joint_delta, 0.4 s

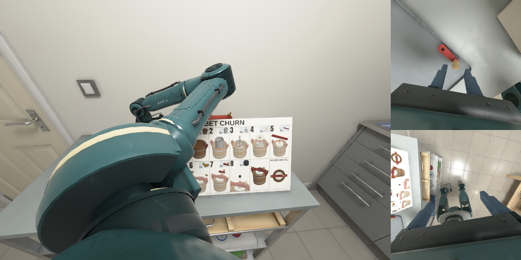R joints 111 31 -66 107 -60 115 -93, 336 -104 376, 0 0 -100, 0 -100 0, 110. L joints 106 27 100 117 -96 -68 -136, 102 575 95, 0 0 -100, 10 -99 0, 40. Torso joints 457. Base. Head 62 35. Camera 70 79 513, 39 73 -57, 88 -47 0

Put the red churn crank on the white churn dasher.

R501499500499500501500500 L503507511503505518503500 B500500500
